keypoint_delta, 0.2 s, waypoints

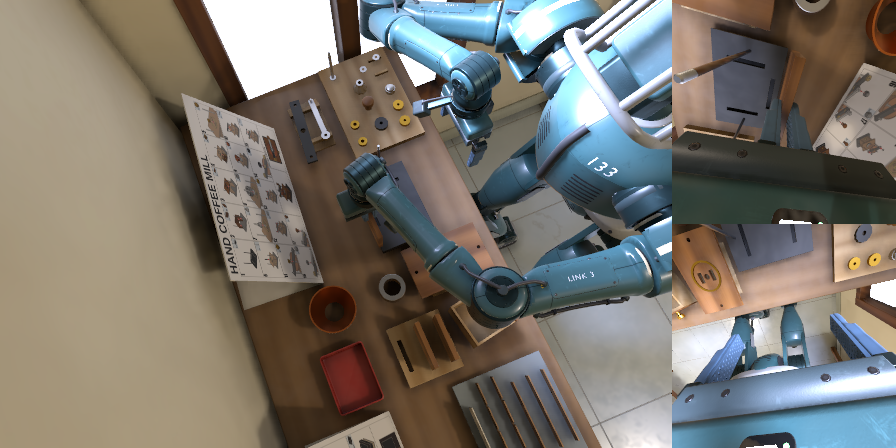R 155 989 493, 0 100 0, -37 0 93, 110. L -28 1097 374, 0 100 0, -92 0 -38, 9. Base. Camera 1241, -8 95 31, 100 9 0

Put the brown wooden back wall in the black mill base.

L501508530508500504493500498 B500500500
